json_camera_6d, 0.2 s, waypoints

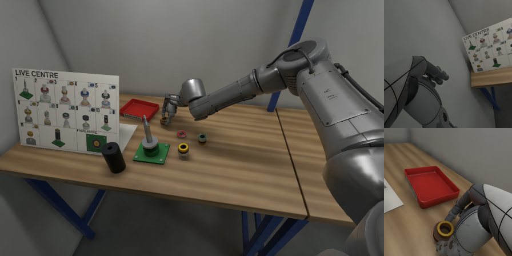R -120 -39 827, -36 78 51, -35 -62 70, 22, tips 14 23 134, 17 75 136, 7 48 68, -11 47 60. L -630 -37 123, 0 75 66, 34 62 -70, 104, tips 9 10 133, 25 -112 135, 7 -113 135, -11 -113 131. Base. Head -20 41. Camera 556, 0 -75 -66
{"right": {"position": [-0.120, -0.039, 0.827], "rotation": [-0.863, -0.077, -0.499, -0.351, -0.619, 0.703], "gripper": 0.022, "thumb": [0.014, 0.023, 0.134], "index": [0.017, 0.075, 0.136], "middle": [0.007, 0.048, 0.068], "ring": [-0.011, 0.047, 0.060]}, "left": {"position": [-0.630, -0.037, 0.123], "rotation": [0.939, -0.228, 0.258, 0.345, 0.623, -0.702], "gripper": 0.104, "thumb": [0.009, 0.010, 0.133], "index": [0.025, -0.112, 0.135], "middle": [0.007, -0.113, 0.135], "ring": [-0.011, -0.113, 0.131]}, "base": [0.000, 0.000, 0.000], "head": [-0.351, 0.724]}

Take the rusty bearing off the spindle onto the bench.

{"right": {"position": [-0.120, -0.028, 0.840], "rotation": [-0.862, -0.083, -0.500, -0.348, -0.621, 0.702], "gripper": 0.006, "thumb": [0.014, 0.043, 0.129], "index": [0.019, 0.055, 0.130], "middle": [0.007, 0.048, 0.068], "ring": [-0.011, 0.047, 0.060]}, "left": {"position": [-0.629, -0.037, 0.123], "rotation": [0.939, -0.227, 0.259, 0.344, 0.624, -0.701], "gripper": 0.104, "thumb": [0.009, 0.010, 0.133], "index": [0.025, -0.112, 0.135], "middle": [0.007, -0.113, 0.135], "ring": [-0.011, -0.113, 0.131]}, "base": [0.000, 0.000, -0.001], "head": [-0.336, 0.721]}
